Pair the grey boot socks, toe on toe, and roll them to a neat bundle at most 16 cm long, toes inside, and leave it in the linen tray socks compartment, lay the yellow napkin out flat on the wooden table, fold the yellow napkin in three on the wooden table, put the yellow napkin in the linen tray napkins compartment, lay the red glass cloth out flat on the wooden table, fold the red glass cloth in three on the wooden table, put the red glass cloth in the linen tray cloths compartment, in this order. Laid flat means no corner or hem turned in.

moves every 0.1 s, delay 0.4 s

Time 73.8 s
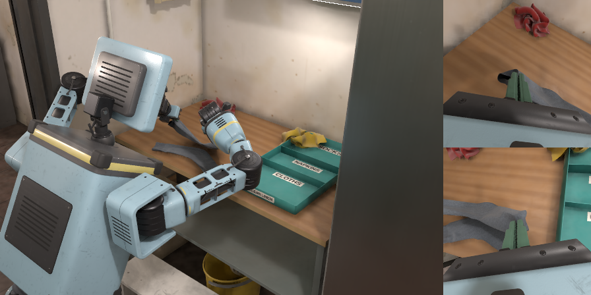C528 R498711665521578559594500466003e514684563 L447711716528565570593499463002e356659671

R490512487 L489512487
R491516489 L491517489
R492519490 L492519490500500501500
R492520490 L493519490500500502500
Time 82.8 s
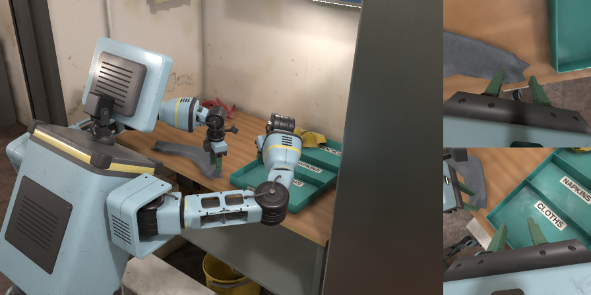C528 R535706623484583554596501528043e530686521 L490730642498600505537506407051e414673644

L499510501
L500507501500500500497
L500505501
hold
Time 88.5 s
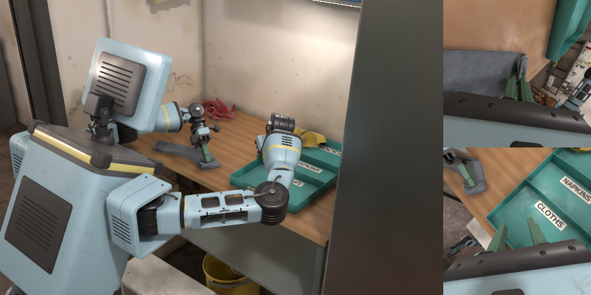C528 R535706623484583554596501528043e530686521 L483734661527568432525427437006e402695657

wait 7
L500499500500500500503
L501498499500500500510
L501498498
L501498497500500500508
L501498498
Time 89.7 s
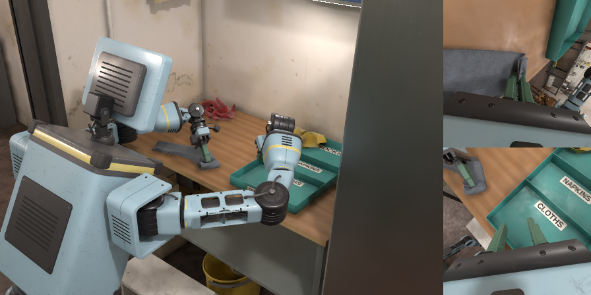C528 R535706623484583554596501528043e530686521 L482734661527568432525427437006e402695658

L501499499
L501499499
L500499499
L499496503501499499500
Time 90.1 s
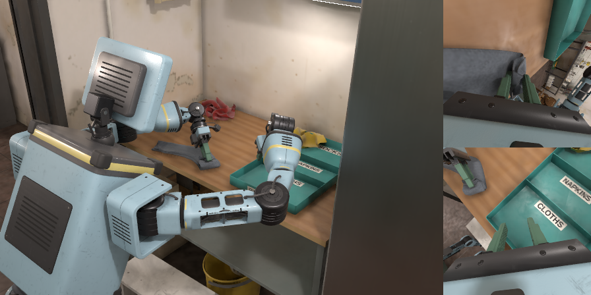C528 R535706623484583554596501528043e530686521 L483733660527568432525427437024e402695658

L497493508503497498500
L495489512505495497500
L494487514506494497500
L496489510509496499500e481486512
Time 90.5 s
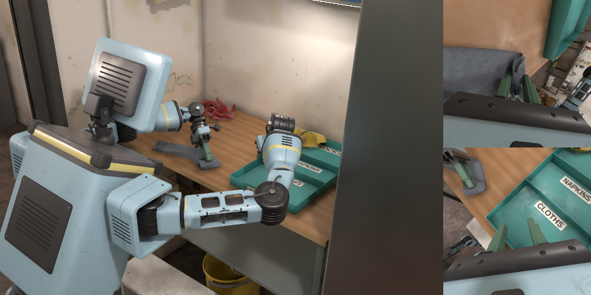C528 R535706623484583554596501528043e530686521 L483733660527568432525427437024e402695658

L499492504512498502505
L500493500513499504500
R500500500 L500494499514499505500
L500496499514500505500
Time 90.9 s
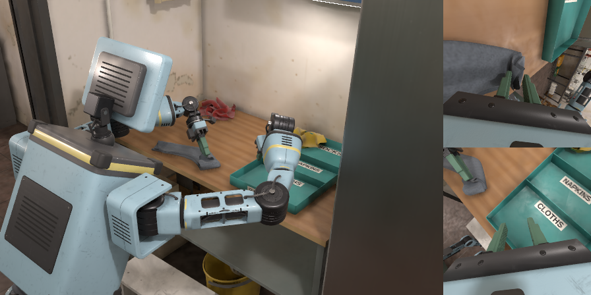C528 R535706623484583554596501528043e530686521 L481729665534571439526430434024e393693664

L501496499514500505504
L501496499514500506500
L501496498514500506505
L501496497514500505500
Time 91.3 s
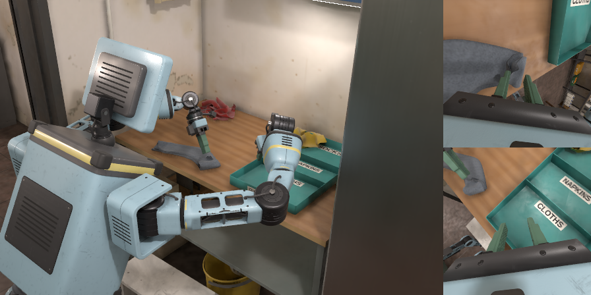C528 R535706623484583554596501528043e530686521 L481725665531585457532448421029e391685666

L501497496514500505506
L501498496514500506500
L502498495513500506507
L503498493513500505500
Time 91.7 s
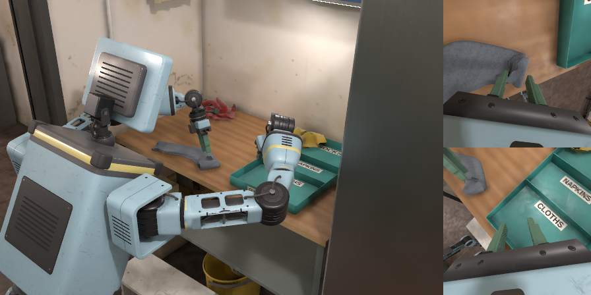C528 R535707623484583554596501528043e530686522 L481724665524593473535466413038e393678664

L503499493514500505506
L502499492513500505500
L502499492511500505503
L502500493509500504500
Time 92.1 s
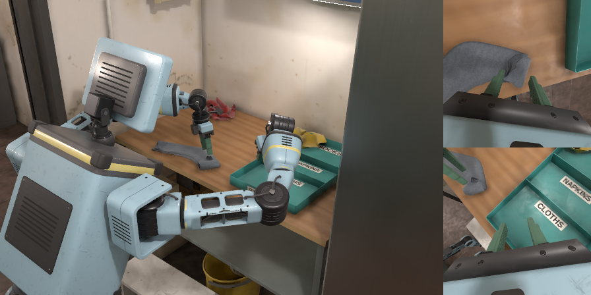C528 R535707623484583554596501528043e530686522 L482723663515599496537490408051e396672660

L502500495506500502500
L501500497503500501500
hold
hold
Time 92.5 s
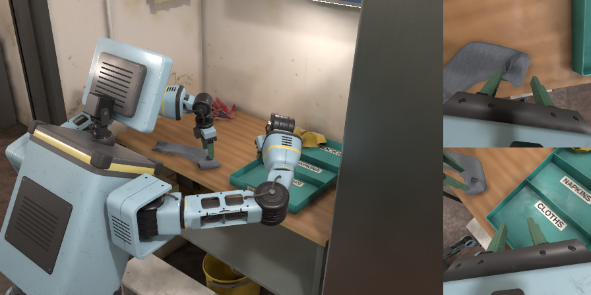C528 R535707623484583554596501528043e530686522 L483722659507599514537510408060e401667655

hold
L501502498502501500493
L501505496505502500482
L502509494509503500500
L502513494511504500496
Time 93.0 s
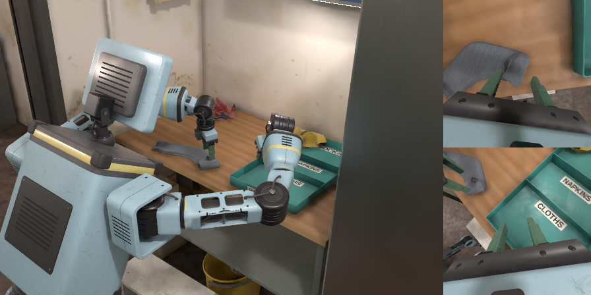C528 R535707623484583554596501528043e530686522 L483722658506598518537515408060e403666653

L502516495511504500500
L501518499510503500500
L500519502506502499500
L498517504
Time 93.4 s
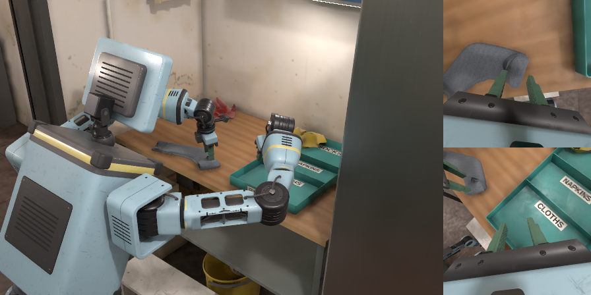C528 R535707623484583554596501528043e530686522 L484724657507597525535522409042e404666652

L498513505500500500500
L498509504500500500495
L499505504500500500500
L498504505500500500493
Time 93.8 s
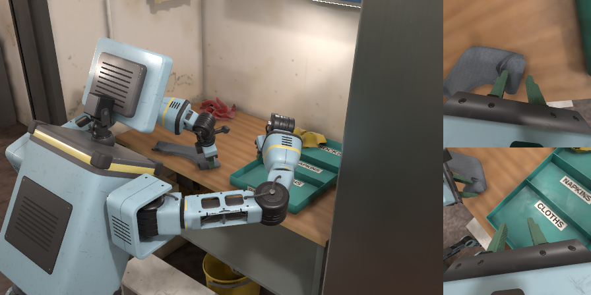C528 R535707623484583554596501528043e530686522 L484732656508592538530534411038e406667651

L498504505
L499503505500500500493
L498504506500499501500
L499503505500499501495
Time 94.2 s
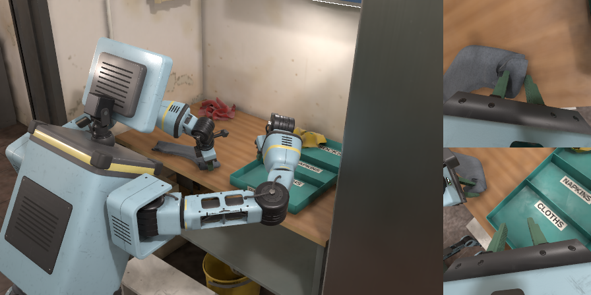C528 R535707623484583554596501528043e530686521 L484736658509592538530534411033e405669652

L499504505
L500504504500500500494
hold
L500504502
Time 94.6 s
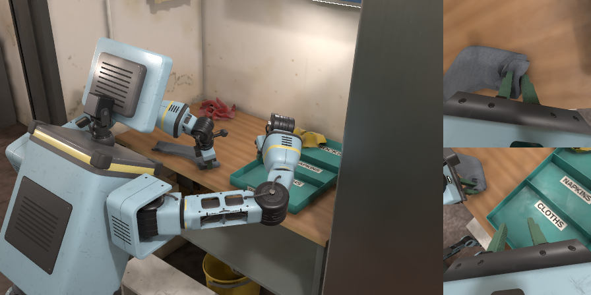C528 R535706623484583554596501528043e530686521 L483736659509592538531533411021e404669653

L499504502500500500496
L499504501500500500496
hold
hold
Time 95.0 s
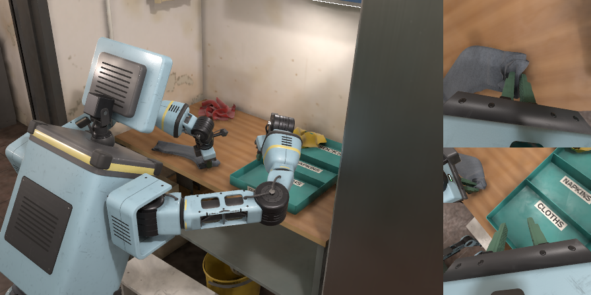C528 R535706623484583554596501528043e530686522 L483737660508592538531534411012e404669653

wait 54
L500502501497500499500e498499502
L500500501494500498500
L499497502491500497500
L499494504489500497500
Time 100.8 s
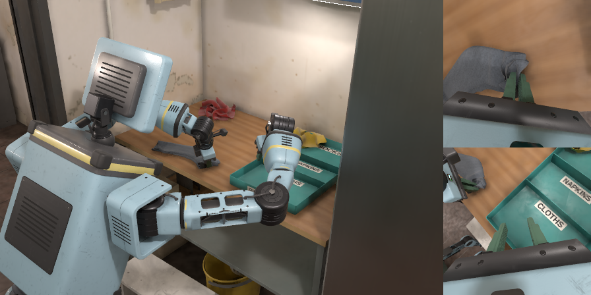C528 R535706623484583554596501528043e530686522 L483736661508592539531534411008e404669653

L499492505487501496500
L499491504486501495500
L498492505485500495500
L498493506485500495500
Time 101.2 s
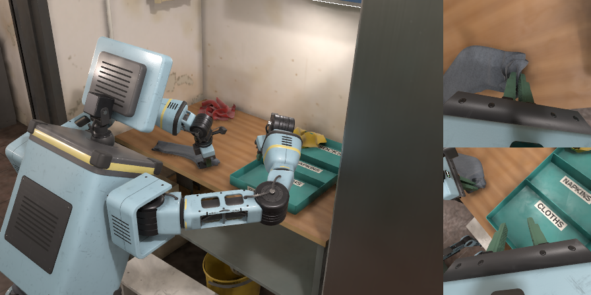C528 R535706623484583554596501528043e530686521 L483736661510594534531529410007e402669655

L498493507486500495500
L498493507486500495500
L498495508485500495495
L498497508485500495500
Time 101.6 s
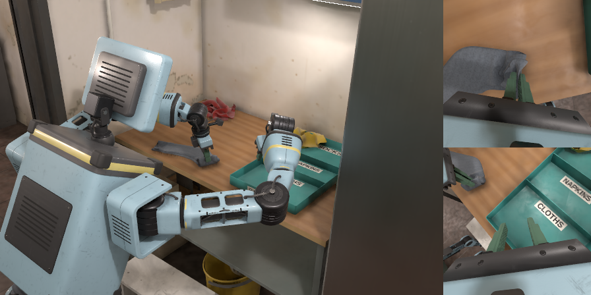C528 R535707623484583554596501528043e530686521 L482732663516598515532509406006e396671661

L497499508486500495500
L497500507486500495500
L497501508485500496500
L497502509485500496500
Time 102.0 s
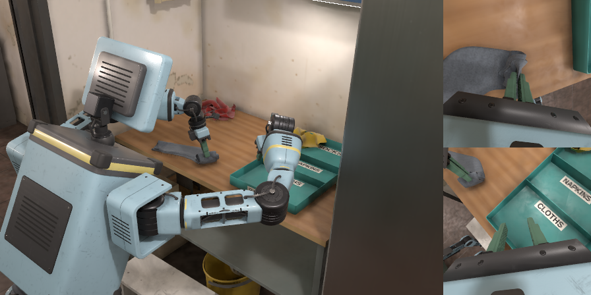C528 R535706623484583554596501528043e530686521 L481729666525596490532483407004e390676665

L498502509486500495500
L497502507486500495500
L497503507486500495500
L498504507486500495500
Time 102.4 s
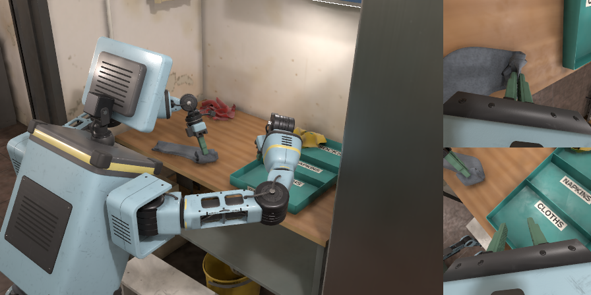C528 R535706623484583554596501528043e530686521 L479729670531590470530460413004e388683667

L498505505487500496500
L498506504488500496500
L499506503490500497500
L499505503493500498500
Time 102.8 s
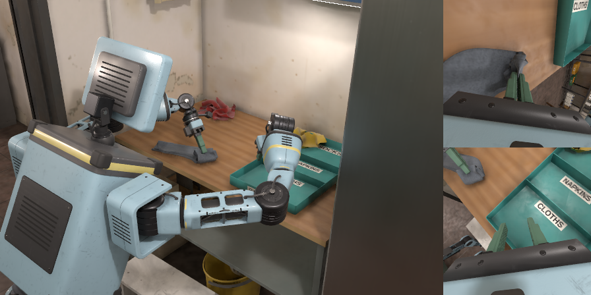C528 R535706623484583554596501528043e530686521 L478730674538579452526441424004e388689667

hold
hold
hold
L499502503499499499500
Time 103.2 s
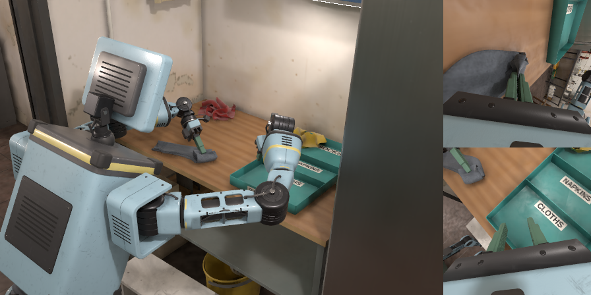C528 R535707623484583554596501528043e530686521 L477732676542566438522427436004e391695665

L499503505499498498500
L498503506499498498500
L499502505499498498514
L500501503499498499506
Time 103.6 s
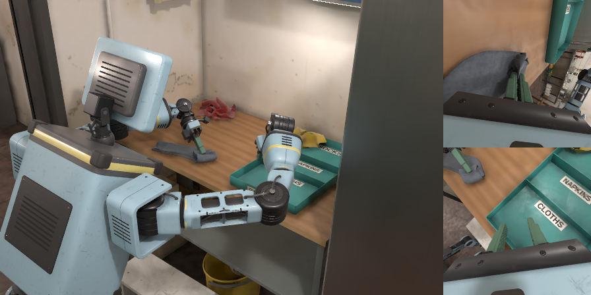C528 R535706623484583554596501528043e530686521 L477733676543565437521425438004e392696665

L500498499499500499508
L500498498500500500500
L501497498
hold
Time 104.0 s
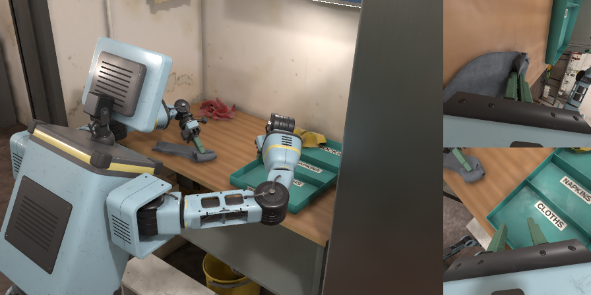C528 R535707623484583554596501528043e530686521 L477734678546562437521423439010e390697665

L500499500
L498497503502499499500
L495494507504498499500
L492490510506496499500
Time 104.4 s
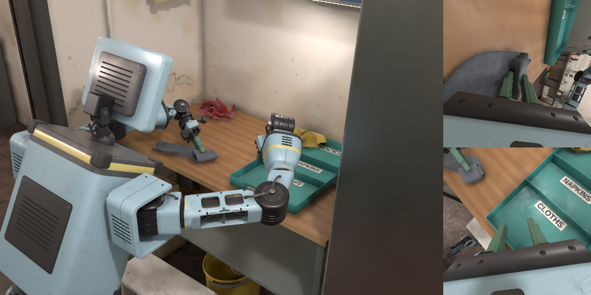C528 R535707623484583554596501528043e530686521 L477733678547562437521423440018e389697666

L492488510508495499500
L495489506510497502500
L499490502512499505503
L500492500514499507500
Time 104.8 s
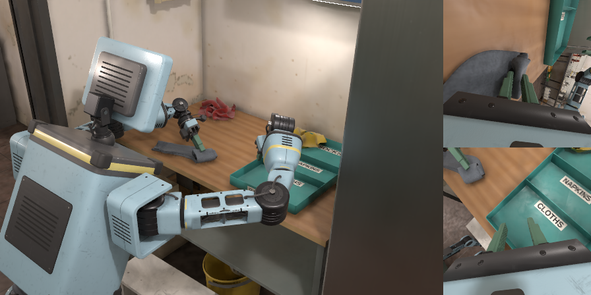C528 R535707623484583554596501528043e530686521 L476731679548563439521424438018e386696668

L500492500514499507506
L500493500513499507500
L501493499513499508505
L501494498513499508500
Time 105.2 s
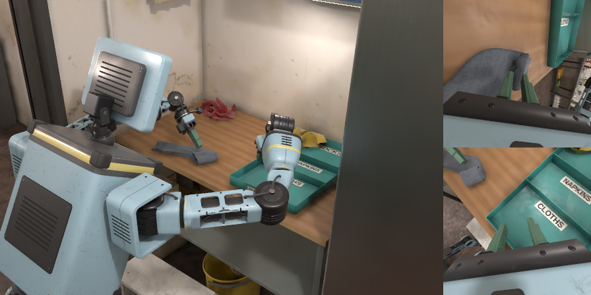C528 R535707623484583554596501528043e530686521 L474727682549573452526435428019e379691671

L501494497514499507507e505479496
L501495497514500507500
L502495497513500507508
L503498496513499508500
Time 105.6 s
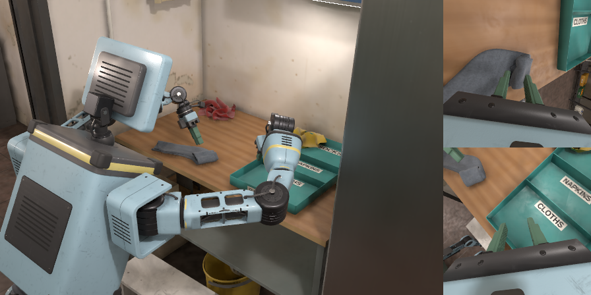C528 R535707623484583554596501528043e530686521 L474724682541586469534454418030e380683671

L503496495513499507509
L503497493513499507500
L504497493513499507508
L505498492513499507500
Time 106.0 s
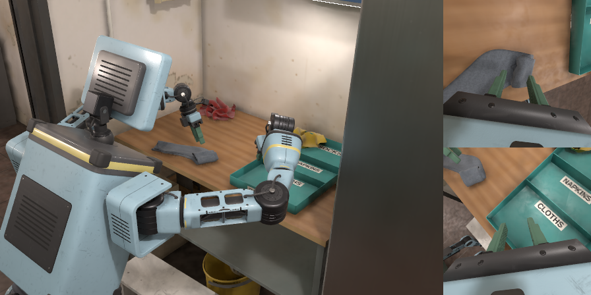C528 R535707623484583554596501528043e530685521 L474721680531594488538476411045e383675668

L504499492511499506504
L503500494508500505500
L503500496506500503500
hold
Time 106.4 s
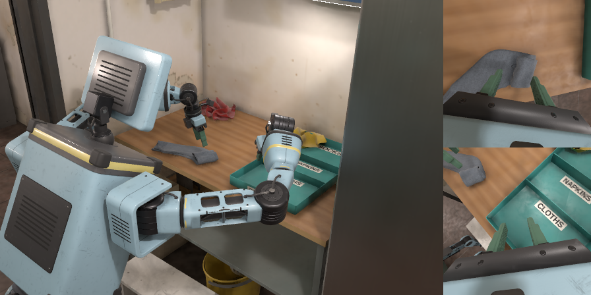C528 R535707623484583554596501528043e530685521 L476720678520598507541498409062e388669664

L500499499501500501500
hold
hold
L502502497501500501497
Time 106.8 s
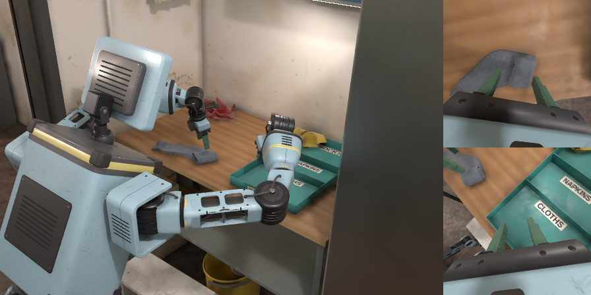C528 R535707623484583554596501528043e530685521 L478720675513597520541513410066e393666660

L504504494501500502490
L506506490502499504500
L507508488503499505493
L507513487504499507500
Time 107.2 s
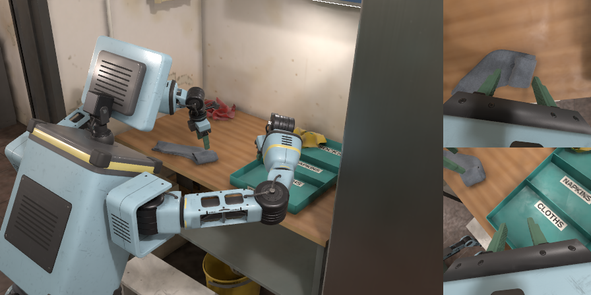C528 R535707623484583554596501528043e530685521 L478720675512597521541515410066e394665660

L506516489504498508500
L505519492503498507500
L502521498503499505500
L500520502502500503500
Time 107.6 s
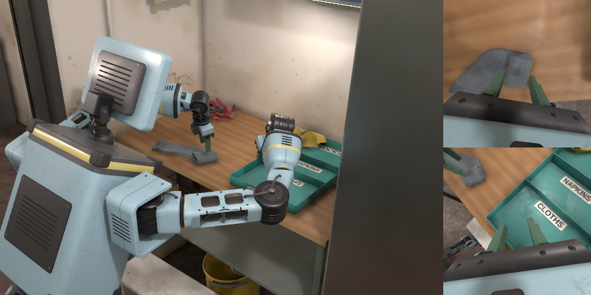C528 R535707623484583554596501528043e530685521 L480722671507597524541520411049e399666656

L498518504
L498514505
L498510505500500500492
L498505504
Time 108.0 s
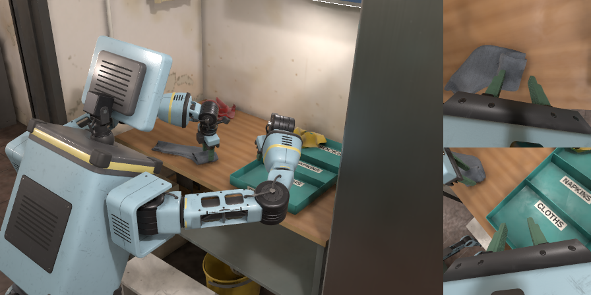C528 R535707623484583554596501528043e530685521 L482730668496596529541528413049e407670651

L498504505500499500489
L498503505
L498502505500500500492
L498503506
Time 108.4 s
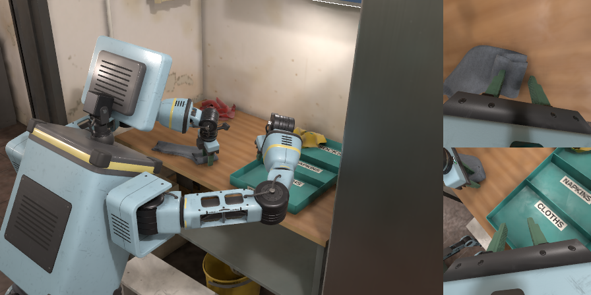C528 R535706623484583554596501528043e530685521 L481736669495595530540529413045e407674651

L499502504501500500493
L498503505
L499503503500500500493
L499503504
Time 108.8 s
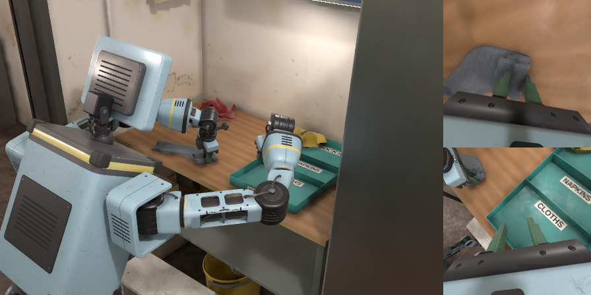C528 R535707623484583554596501528043e530685521 L480737671495595529541529413027e407674652

L499504503499501500493
L499504503500501500493
L500504502500500500500
hold
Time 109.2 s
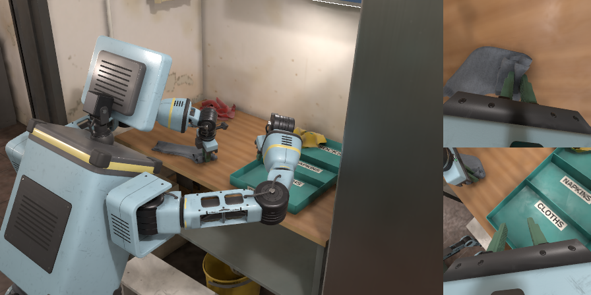C528 R535706623484583554596501528043e530685521 L480737672495595530541530414014e406674653

hold
hold
hold
hold
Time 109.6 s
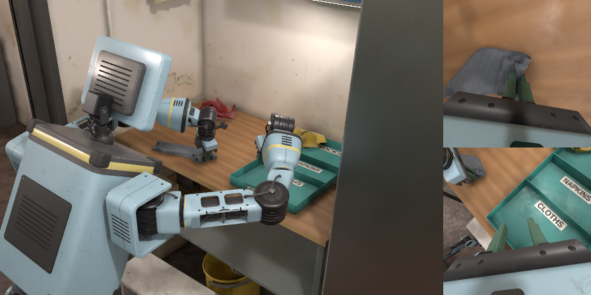C528 R535706623484583554596501528043e530685521 L479737673495595530540530414008e406674653

L502503499499500500500
L505502497
L508501493498500499500
L511500489
L514499488498501499500
L516498486498501499500
L516498485497500499500
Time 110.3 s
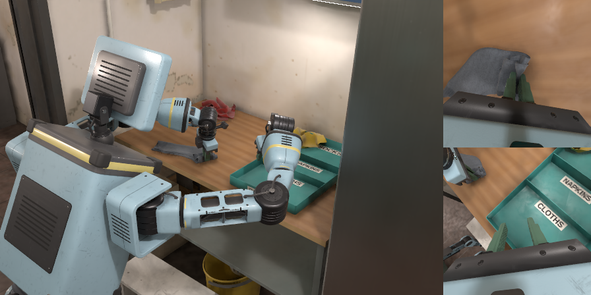C528 R535706623484583554596501528043e530685521 L480736673495595530541529414008e407674652

L515498486497500498500
L513497489496499497500
L510495492494498496500
L505491497491497495500
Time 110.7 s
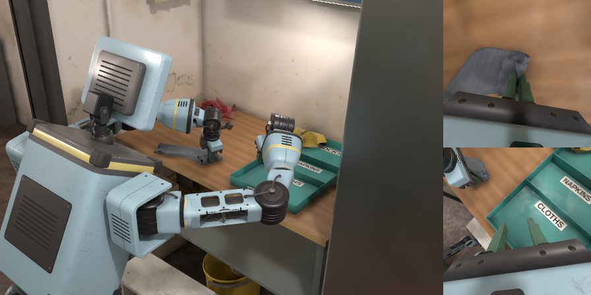C528 R535707623484583554596501528043e530685521 L485736669496596528541527413008e411675648

L500488502489495493500
L497488505488494492500
L496490505488493492500
L495492505488492492500
